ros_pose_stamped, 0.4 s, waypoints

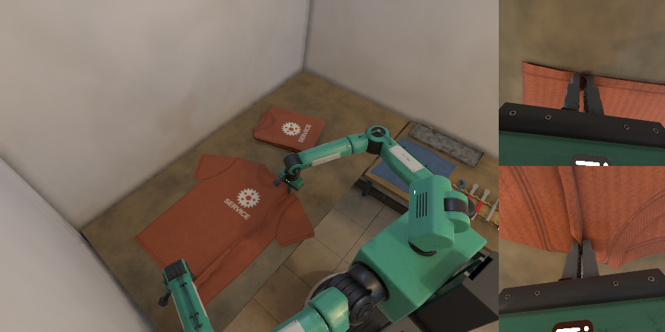R 602 21 16, 0 0 -100, 98 22 0, 4. L 463 637 15, 0 0 -100, 98 21 0, 7. Base. Camera 10 610 1242, 53 -33 -78, -56 -83 -3
right_pose: {position: {x: 0.6019, y: 0.0209, z: 0.0156}, orientation: {x: 0.626, y: 0.780, z: 0.000, w: 0.001}}
right_gripper: {position: 0.0040}
left_pose: {position: {x: 0.4634, y: 0.6369, z: 0.0153}, orientation: {x: 0.627, y: 0.779, z: 0.000, w: 0.001}}
left_gripper: {position: 0.0070}
base: {forward: 0.0000, left: 0.0000, turn_left: 0.000}

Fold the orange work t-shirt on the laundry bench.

right_pose: {position: {x: 0.6067, y: 0.0199, z: 0.0369}, orientation: {x: 0.626, y: 0.780, z: 0.000, w: 0.001}}
right_gripper: {position: 0.0018}
left_pose: {position: {x: 0.4678, y: 0.6397, z: 0.0356}, orientation: {x: 0.627, y: 0.779, z: 0.000, w: 0.001}}
left_gripper: {position: 0.0074}
